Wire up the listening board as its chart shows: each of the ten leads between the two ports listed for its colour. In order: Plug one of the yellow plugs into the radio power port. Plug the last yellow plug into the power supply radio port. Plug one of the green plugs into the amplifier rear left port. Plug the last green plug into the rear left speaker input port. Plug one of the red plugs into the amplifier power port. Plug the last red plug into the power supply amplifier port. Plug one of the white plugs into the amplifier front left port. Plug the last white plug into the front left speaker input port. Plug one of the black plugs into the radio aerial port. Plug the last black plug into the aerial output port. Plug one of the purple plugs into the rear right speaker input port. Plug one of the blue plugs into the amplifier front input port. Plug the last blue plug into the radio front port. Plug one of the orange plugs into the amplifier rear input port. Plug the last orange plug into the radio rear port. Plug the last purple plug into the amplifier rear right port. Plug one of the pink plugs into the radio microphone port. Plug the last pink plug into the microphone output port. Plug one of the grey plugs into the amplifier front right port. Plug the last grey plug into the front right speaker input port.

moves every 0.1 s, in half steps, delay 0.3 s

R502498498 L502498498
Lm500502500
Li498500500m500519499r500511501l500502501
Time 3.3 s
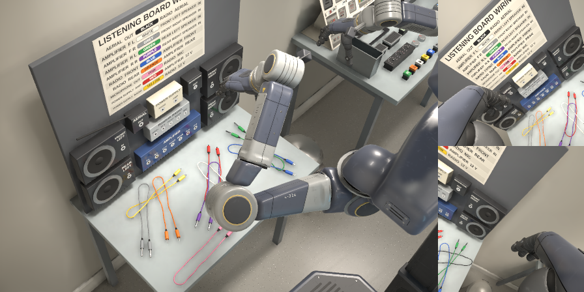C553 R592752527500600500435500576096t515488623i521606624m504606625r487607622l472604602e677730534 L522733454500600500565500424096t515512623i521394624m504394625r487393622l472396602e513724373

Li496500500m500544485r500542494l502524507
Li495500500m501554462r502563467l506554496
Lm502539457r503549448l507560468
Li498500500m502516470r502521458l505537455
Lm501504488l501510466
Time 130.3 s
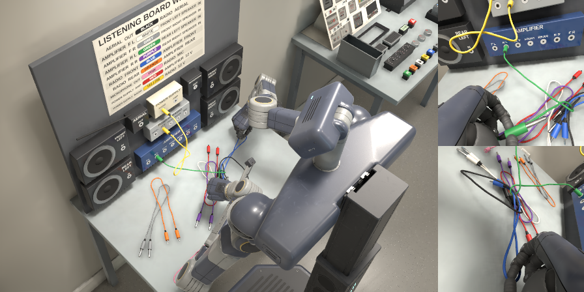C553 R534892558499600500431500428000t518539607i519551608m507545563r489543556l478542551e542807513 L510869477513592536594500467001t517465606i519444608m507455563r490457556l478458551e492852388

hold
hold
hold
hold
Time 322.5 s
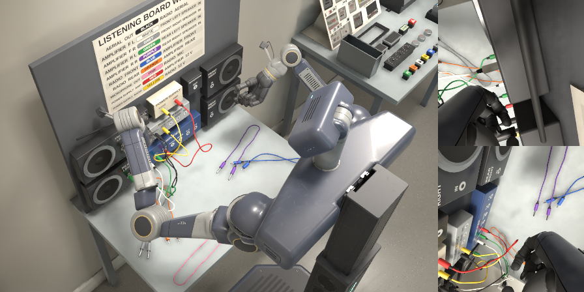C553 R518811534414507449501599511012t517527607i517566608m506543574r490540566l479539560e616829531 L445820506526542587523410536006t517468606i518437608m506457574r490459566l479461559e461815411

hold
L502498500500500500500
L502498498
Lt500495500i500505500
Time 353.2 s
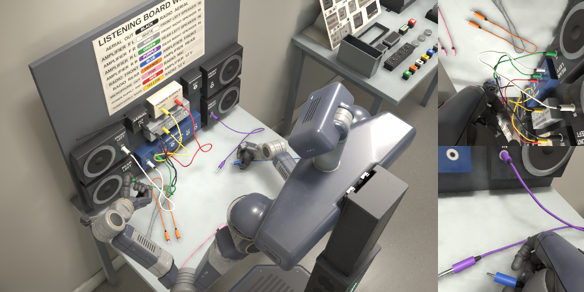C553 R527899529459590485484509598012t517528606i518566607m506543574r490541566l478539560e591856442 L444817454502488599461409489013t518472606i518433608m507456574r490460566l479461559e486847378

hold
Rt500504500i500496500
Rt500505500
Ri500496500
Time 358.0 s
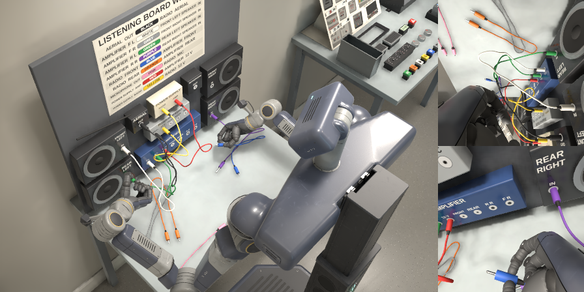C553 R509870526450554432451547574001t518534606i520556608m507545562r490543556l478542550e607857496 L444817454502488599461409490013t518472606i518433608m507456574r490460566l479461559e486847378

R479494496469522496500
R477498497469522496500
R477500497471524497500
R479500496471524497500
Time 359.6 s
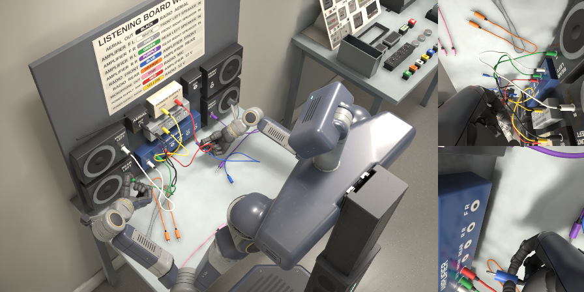C553 R487869524409506460498598518001t518534606i520556608m507545562r490543556l478542550e598857497 L444817454502488599461409490013t518472606i518433608m507456574r490460566l479461559e486847378

R448512486486512500500
R444516483t500509496i500491495
R452514484498502500500t501511495i501489494
R475506491t501512494i502488493
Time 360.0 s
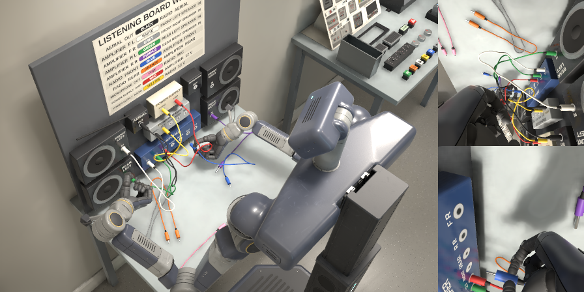C553 R480871522404502472502600500001t518534606i520556608m507545562r490543556l478542550e595857498 L444817454502488599461409489013t518472606i518433608m507456574r490460566l479461559e486847378

Rt502514493i503486492
Rt501512494i501488493
R502498500t501509496i501491495
hold
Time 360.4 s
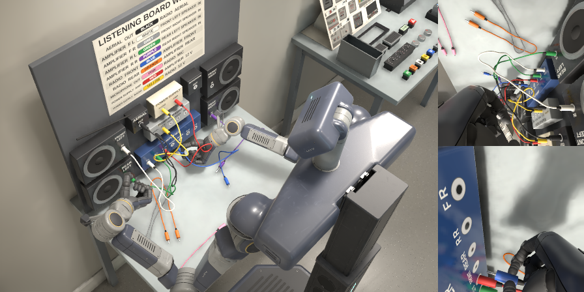C553 R470874520403501474502600497001t518534606i520556608m507545562r490543556l478542550e590855501 L443817454502488599461409490013t518472606i518433608m507456574r490460566l479461559e486847378

hold
hold
hold
hold
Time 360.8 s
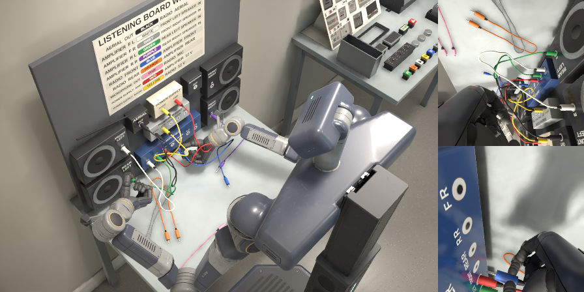C553 R470874520403501474502600497001t517534606i519556608m507545562r490543556l478542550e590855501 L444817454502488599461409489013t518472606i518433608m507456574r490460566l479461559e486847378

R500500504505490491500
R499500506510482483500
R497500508512478478500t501510495i502490494e470464552
R497500508510480481500t501509496i502491495e469464548
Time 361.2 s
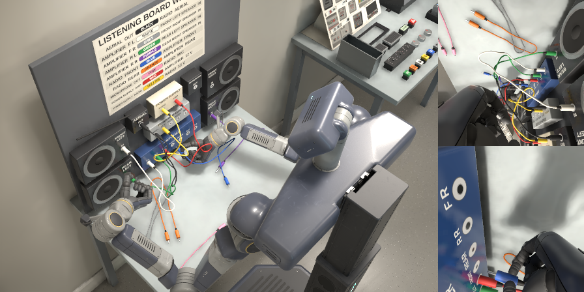C553 R470874520404502473503600498001t517534606i519556608m507545562r490543556l478542550e589854503 L444817454502488599461409489013t518472606i518433608m507456574r490460566l479461559e486847378

R497500508507488487500t501510495
R495498507t501509496
R493498509
R491498511
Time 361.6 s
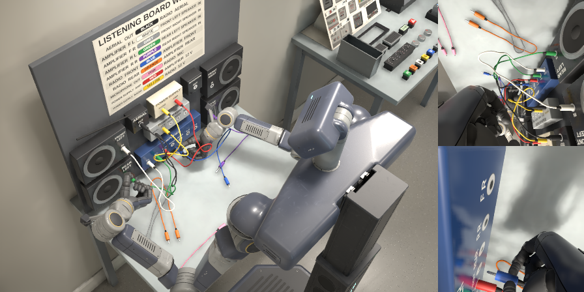C553 R469875521409517461516599506001t517534606i519556608m507545562r490543556l478542550e584848510 L443817454502488599461409490013t518472606i518433608m507456574r490460566l479461559e486847378

R491498511
R493496511
R490494513t502511495i501489494
R486492516t503512494i502487493
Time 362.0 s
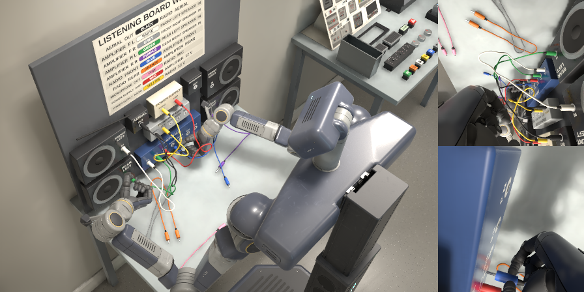C553 R468875523411519460518598507001t517534606i519556608m507545562r490543556l478542550e581846512 L444817454502488599461409489013t518472606i518433608m507456574r490460566l479461559e486847378

R486494518t504514493i503486492
R486494518t505515492i504484490
R486492518t505517491i504483488
R486492518i504482488
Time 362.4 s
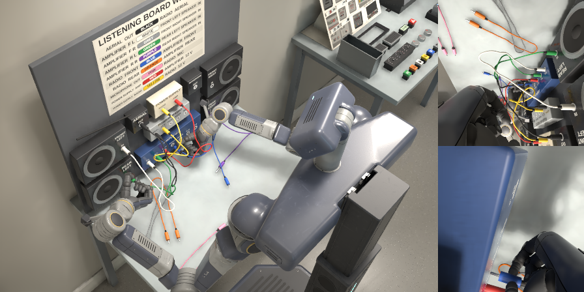C553 R467875524411520459518598507001t515535606i518556609m507545562r490543556l478542550e579845513 L444817454502487599461408489013t518472606i518433608m507456574r490460566l479461559e486847378

R488492516
Rt506517491
hold
hold
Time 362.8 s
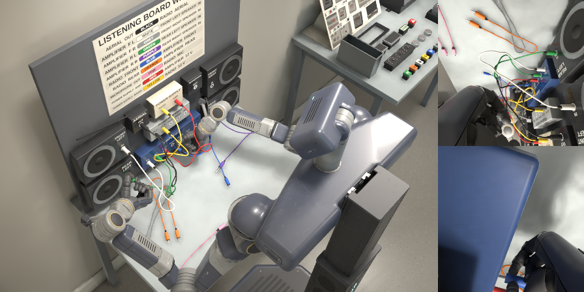C553 R465875525411520459519598507001t514535605i518557609m507545562r490543556l478542550e577843514 L444817454502488599461408489013t518472606i518433608m507456574r490460566l479461559e486847378

hold
hold
hold
hold
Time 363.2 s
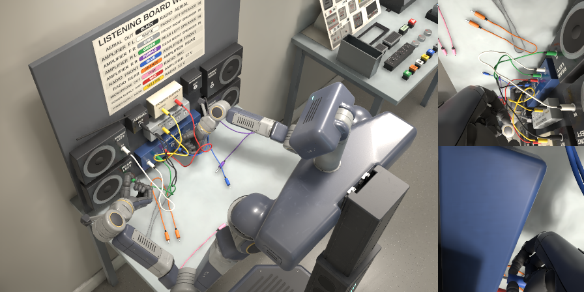C553 R465875526411520459519598507000t514536605i518557609m507545562r490543556l478542550e577843514 L444817454502488599461409489013t518472606i518433608m507456574r490460566l479461559e486847378

hold
R490494513
R488494514
R488490516
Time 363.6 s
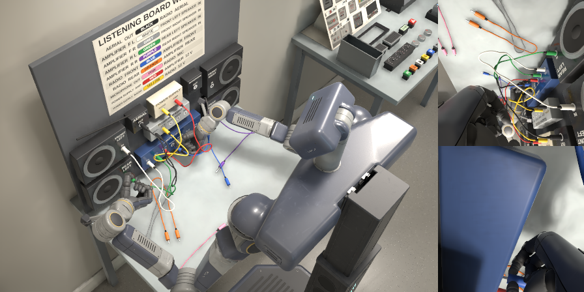C553 R465875526411520459519598507000t514535605i518557609m507545562r490543556l478542550e577843514 L444817454502488599461408489013t518472606i518433608m507456574r490460566l479461559e486847378

R490486515
R492486517
R494488519
R494488517500502502500
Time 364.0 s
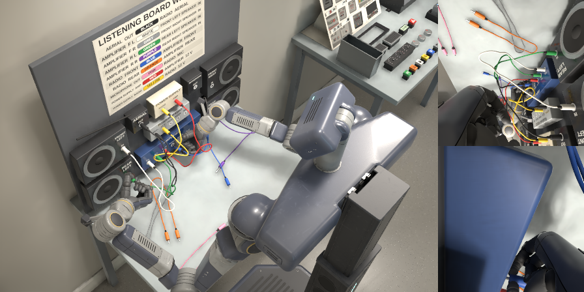C553 R464875526411520459519598507000t513536605i518557609m507545562r490543556l478542550e576843515 L444817454502488599461409489013t518472606i518433608m507456574r490460566l479461559e486847378

R493492511
R491492505
R488494501
R488494501
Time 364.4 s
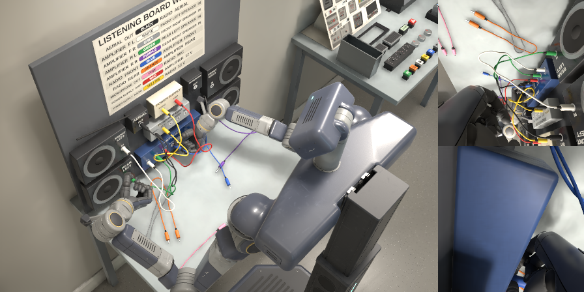C553 R464874527411520459519598507000t514536605i518557609m507545562r490543555l478542550e576842515 L444817454502488599461409489013t518472606i518433608m507456574r490460566l479461559e486847378

hold
R497492504
R497492506
R497492506500498502500
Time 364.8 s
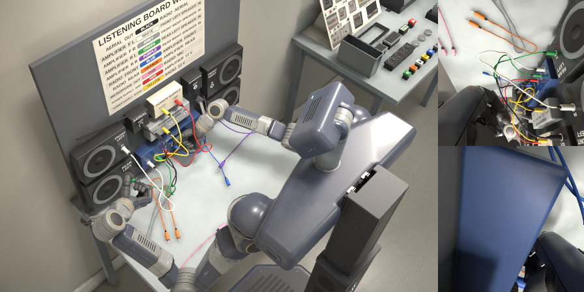C553 R463874527411520460519598507000t515536605i518557609m507545562r490543556l478542550e575842515 L444817454502488599461409490013t518472606i518433608m507456574r490460566l479461559e486847378

hold
hold
hold
hold
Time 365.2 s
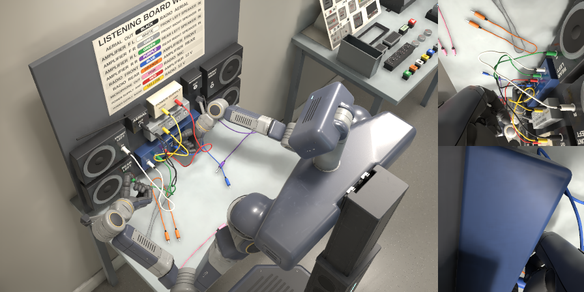C553 R463874527411520459519598507000t515536605i518557609m507545562r490543555l478542550e575842515 L444817454502488599461409489013t518472606i518433608m507456574r490460566l479461559e486847378

hold
hold
R498494502
R500496500
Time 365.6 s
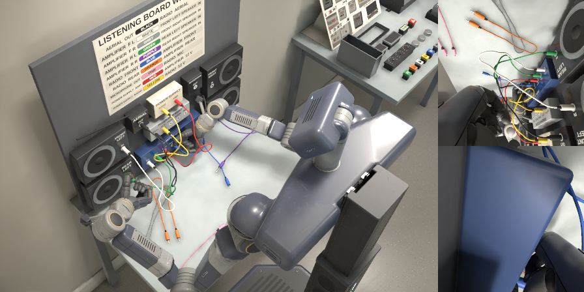C553 R463874527411520459519598507000t515536606i518557609m507545562r490543555l478542550e575842515 L444817454502488599461409489013t518472606i518433608m507456574r490460566l479461559e486847378

R504496498
R505498495
R503498496
hold
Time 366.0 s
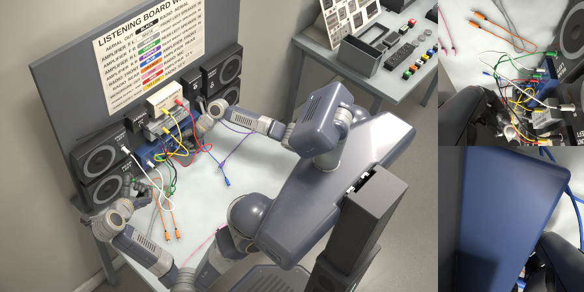C553 R463874527411520459518598507000t515536606i518557609m507545562r490543556l478542550e575842515 L444817454502488599461409490013t518472606i518433608m507456574r490460566l479461559e486847378

Rt503516491i503483489
Rt503517490i504482488
Rt502514493i502486491
R502496498t501505498i501495498
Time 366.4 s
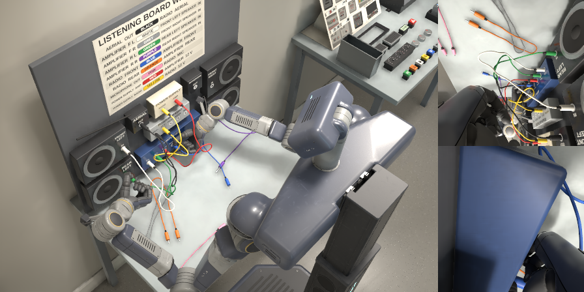C553 R463874527411519459518598507000t516535606i519557609m507545562r490543556l478542550e576842515 L443817454502488599461409490013t518472606i518433608m507456574r490460566l479461559e486847378

Rt500499500i499500500
R500494500t500497501i499502500
Rt500496501i499503499
Rt500496500i499503499
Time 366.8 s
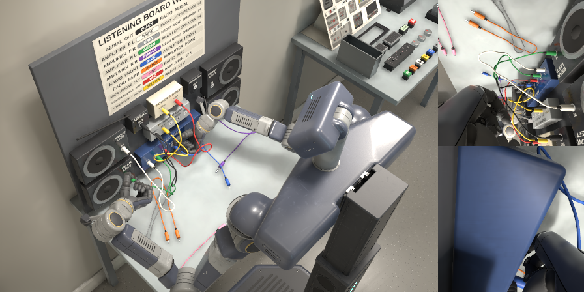C553 R464874527411519459518598507001t516535606i519558609m507545562r490543555l478542550e576842515 L444817454502488599461409490013t518472606i518433608m507456574r490460566l479461559e486847378

Rt500499499
hold
R504500500
R506500497502502500500
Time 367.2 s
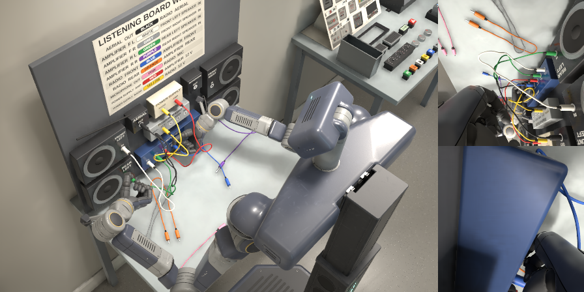C553 R463874527411519459518598507008t516531606i518562609m507545562r490543555l478542550e576842515 L444817454502488599461409489013t518472606i518433608m507456574r490460566l479461559e486847378

R511500491505510505500
R516500484507516509500
R518500482507518511500
R514498482507516511500e533526474
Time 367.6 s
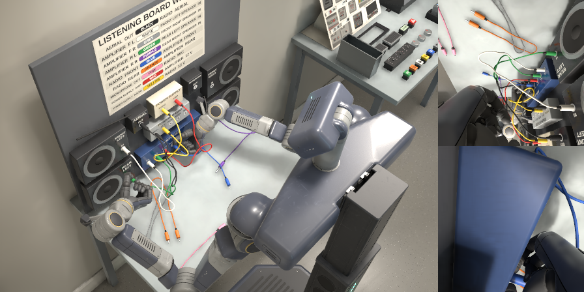C553 R464874526409519462517598508007t516532606i518562609m507545562r490543555l478542550e578844513 L443817454502488599461409490013t518472606i518433608m507456574r490460566l479461559e486847378

R509498489
Ri501499500
hold
hold
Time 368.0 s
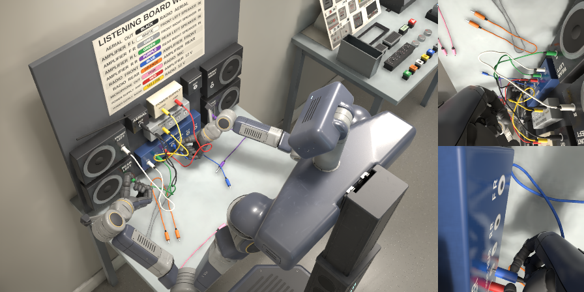C553 R466874523405514472512599511007t516532606i518562609m507545562r490543556l478542550e584849509 L444817454502488599461409489013t518472606i518433608m507456574r490460566l479461559e486847378

hold
hold
Rt501504501i499498499m500498512r500497511l501497509
hold
Rt501504500i500499499
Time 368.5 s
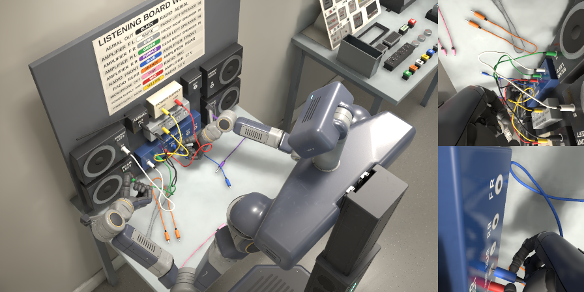C553 R466874523405514472511599511007t516532606i519562609m507545562r490543555l478542550e585850508 L443817454502488599461409490013t518472606i518433608m507456574r490460566l479461559e486847378

hold
hold
Rt500502500
Rt501502498i501494497m500500499r500500499
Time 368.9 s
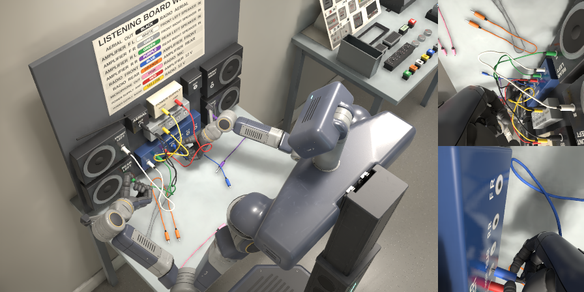C553 R466874523405514472511599511002t517535607i518561608m507543574r490540566l479539559e585850508 L443817454502488599461409490013t518472606i518433608m507456574r490460566l479461559e486847378

Rt501509494i502488493m500500497r500500497l500501498
Rt502515490i503483489l501500497
Ri503484491m500500497r500500497l501500497
Rm500500497r500500497l501500497
Rm500500497r500500497
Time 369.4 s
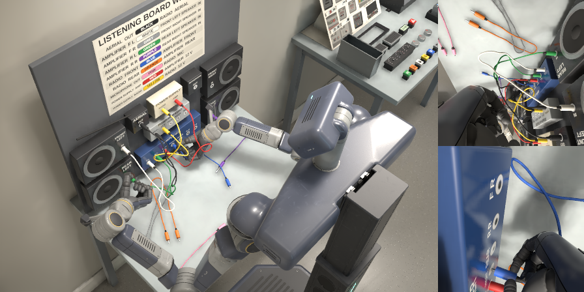C553 R466874523405514472511599511000t518537605i518559607m507543573r490540565l479539559e585850508 L443817454502488599461409489013t518472606i518433608m507456574r490460566l479461559e486847378

Rt502515491i502483490m500500497r500500497l500500498
Rm500500497r500500497l500500498
hold
Rm500500497r500501498l500501498
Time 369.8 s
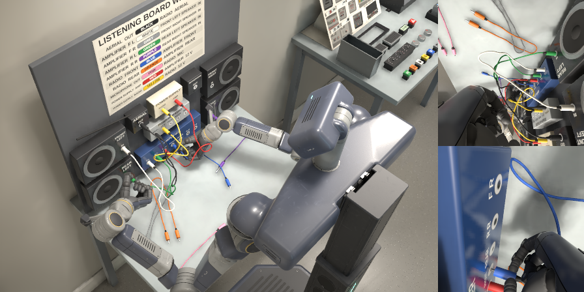C553 R466874523405514472512599511000t518538605i520560608m507543569r490540561l479539555e585850508 L444817454502488599461409489013t518472606i518433608m507456574r490460566l479461559e486847378

R502500502
R498500504
R497498506m500501499r499501499l500501499
R497494508
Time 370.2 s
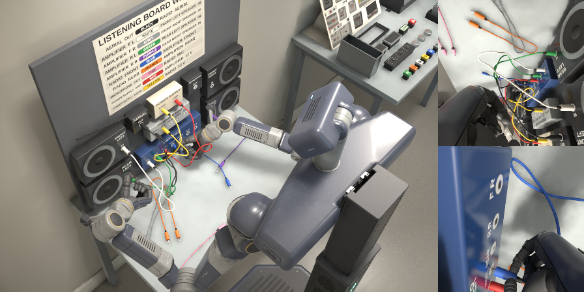C553 R466874523405514472511599511000t518538605i518559608m507543565r491540558l479540552e585850508 L444817454502488599461409489013t518472606i518433608m507456574r490460566l479461559e486847378

R499490510
R499492512m500501499r500502499l500501499
R500492514
R498492514502502502500
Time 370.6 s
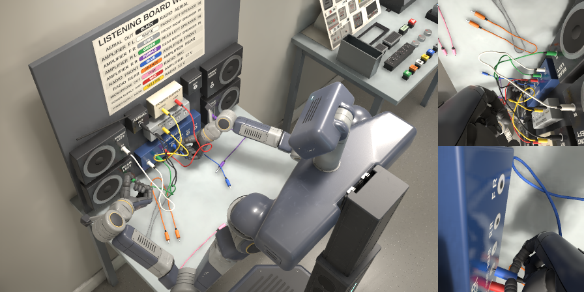C553 R466874523405515472512599511000t517538605i518559608m507544563r490541557l478541551e584849509 L444817454502488599461409489013t518472606i518433608m507456574r490460566l479461559e486847378

R495494513
R491494509
R487494508
R487494510
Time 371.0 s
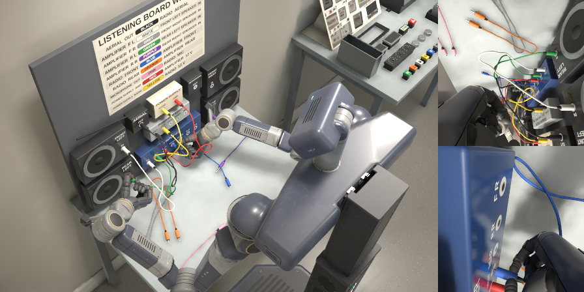C553 R466874524405515472512599511000t517538605i518559608m507545562r490543556l478542551e584849509 L444817454502487599461409489013t518472606i518433608m507456574r490460566l479461559e486847378

R490494513
R492492515
R492492517
R490492519
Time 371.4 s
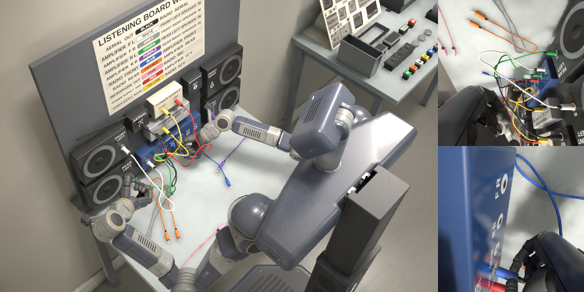C553 R465874524405515472512599511000t516538605i518559608m507545562r490543556l478542551e583849509 L444817454502488599461408489013t518472606i518433608m507456574r490460566l479461559e486847378

hold
hold
R497494508
R500494504
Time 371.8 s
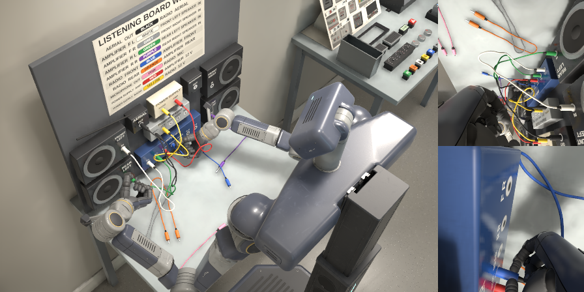C553 R465874525405515472512599511000t516538605i518559608m507545562r490543556l478542551e582848510 L444817454502488599461409489013t518472606i518433608m507456574r490460566l479461559e486847378

R504496502
R506496497
hold
hold
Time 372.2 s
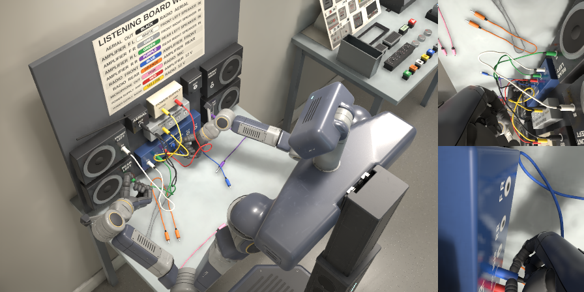C553 R465874525405515473512599511000t517538605i518559608m507545562r490543556l478542551e583849509 L443817454502488599461409489013t518472606i518433608m507456574r490460566l479461559e486847378

L527498477498504514500e513502474
Rt502509495i503488493m500499503r500499502l500499501 L551498454496508531500e526502449
Rt501499500i501499498m500498507r500499503l501499503 L560496444494510537500e533500442
R504496502t500492501i499506499m500500508r500498508l501498507 L560494446492512535500e532496444
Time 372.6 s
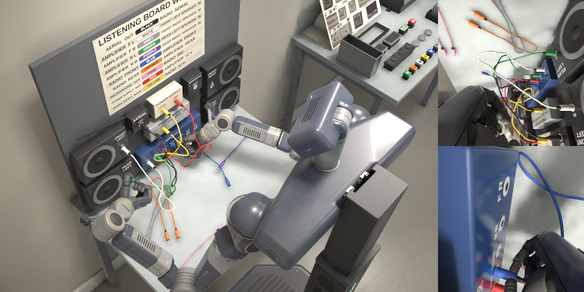C553 R465874525405514473512599511000t517538605i518559608m507545562r490543556l478542550e583849509 L444817454503488599462408490013t518472606i518433608m507456574r490460566l479461559e486847378

R515490506t499490501i497507499m500501507r500499506l500498505 L559488451492512535500e529490442
R527484511t499491502i498506500m500500505r500499504l500499503 L559480453492512535500e524488451
R540480513502498502500t499496500i498502500r500500504l500500502 L556464463492512535500e506484463
R548480514504494503500i499500500r500500505 L548450476494514535500e483466460
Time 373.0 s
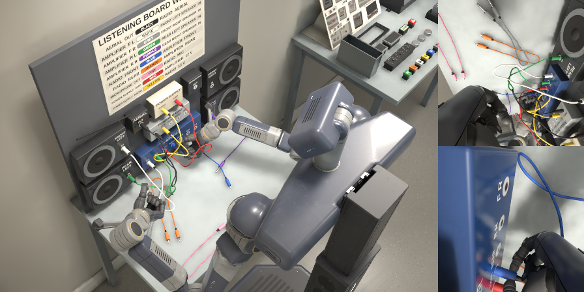C553 R465873525405514473511599511005t518533606i519564607m507544570r490541562l479540556e584849509 L457817442513495599487401497013t518472606i518433608m507456574r490460566l479461559e494847366

R542484511511484507500i500499500r500500503l501500502 L532438496494514535500e458442453
R531490506520476512500r499500500 L516432514494514533500e437428465
R527492503522472514500r500500499 L492442533496514533500e430432490
R527492503522472514500r500500499 L475460543496514531500
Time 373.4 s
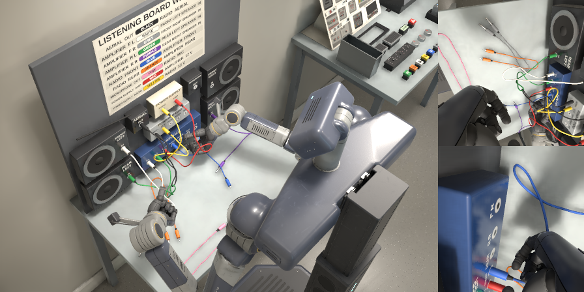C553 R475869528406513468508598517013t517527606i517567607m507543574r490540568l479539559e590851508 L468807435522507597517402503013t518472606i518433608m507456574r490460566l479461559e493839354

R526494501522472515500 L481480528498508520500
R528496499524472515500 L495492509e493484493
R530496498524474513500 Le506488483
R530496496522474514500
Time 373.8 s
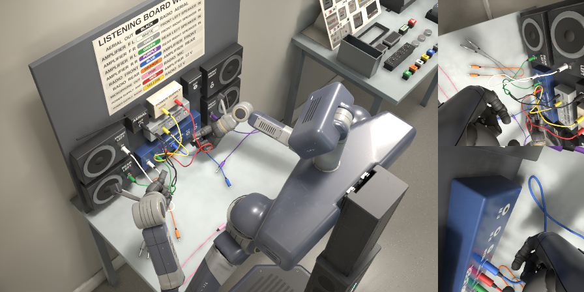C553 R480867528412510453495595531013t517527606i517566607m507543574r490540567l479539559e594852507 L466799442529516594537407504013t518472606i518433608m507456574r490460566l479461559e481828353

R526498495522472515500 Le503494494
R526502495522472514500
R526502495524472513500
R525502493524472513500
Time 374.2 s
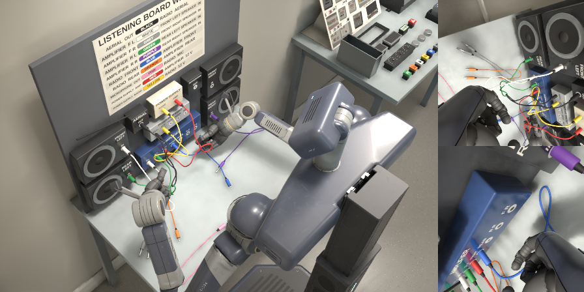C553 R486867527422511438477587544013t517527606i517566607m507543574r490540567l479539559e598853505 L465798442528515595538408503013t518472606i518433608m507456574r490460566l479461559e481825351

R525502491522472514500
R527504489522472515500e511498507
R525504491524472515500e511498507
R523504491524472513500
